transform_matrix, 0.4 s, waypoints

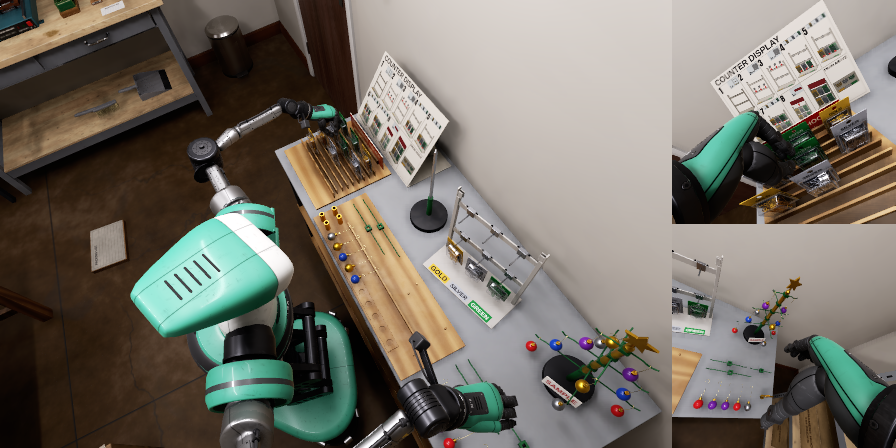R 506 -309 433, 0 0 -100, 100 0 0, 96, tips 15 -12 123, 21 106 124, 4 106 125, -13 107 122, -28 104 102. L 331 692 148, 21 -7 -97, -93 -32 -18, 4, tips 14 -29 124, 23 -47 124, 6 -50 126, -10 -43 56, -21 -41 51. Base. Camera 354 -392 1301, -5 51 -86, 98 -12 -13
right matrix: -0.001 1.000 0.002 0.506 1.000 0.001 0.000 -0.309 0.000 0.002 -1.000 0.433; gripper: 0.096; thumb: 0.015 -0.012 0.123; index: 0.021 0.106 0.124; middle: 0.004 0.106 0.125; ring: -0.013 0.107 0.122; little: -0.028 0.104 0.102
left matrix: 0.295 -0.932 0.212 0.331 -0.946 -0.316 -0.070 0.692 0.132 -0.180 -0.975 0.148; gripper: 0.004; thumb: 0.014 -0.029 0.124; index: 0.023 -0.047 0.124; middle: 0.006 -0.050 0.126; ring: -0.010 -0.043 0.056; little: -0.021 -0.041 0.051
base: 0.000 0.000 0.000

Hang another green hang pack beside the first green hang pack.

right matrix: 0.000 1.000 0.001 0.506 1.000 0.000 0.000 -0.309 0.000 0.001 -1.000 0.433
left matrix: 0.288 -0.934 0.210 0.330 -0.949 -0.308 -0.071 0.694 0.131 -0.179 -0.975 0.143; index: 0.024 -0.050 0.125; middle: 0.006 -0.050 0.125; ring: -0.010 -0.044 0.055; little: -0.021 -0.041 0.052
